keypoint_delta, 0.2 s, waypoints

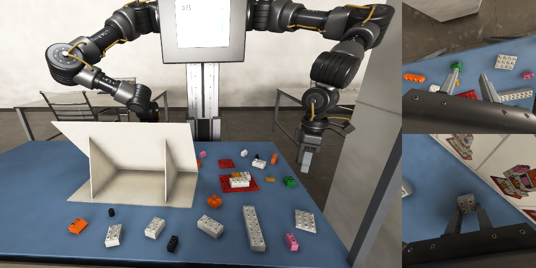R -217 401 724, 0 100 0, -71 0 -70, 30. L 323 323 511, 0 100 1, -49 0 -87, 46. Base. Camera 436, -1 38 92, 100 2 0

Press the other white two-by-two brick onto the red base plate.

R518476498478500480522500521 L500500500 B500500500
